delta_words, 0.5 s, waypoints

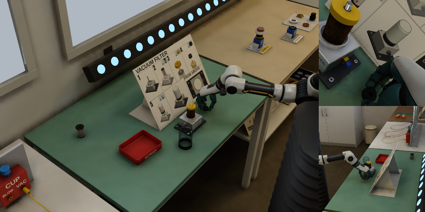R 217 1131 1417, 0 100 -1, -94 0 35, 19, tips 15 30 124, 21 65 125, 4 64 125, -13 58 122, -28 61 109. Base. Camera 1161, 0 62 78, 100 0 0

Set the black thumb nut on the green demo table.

R down 14 tipaway 0 close 15t500511497i499493498m500496499r500500500 B500500500
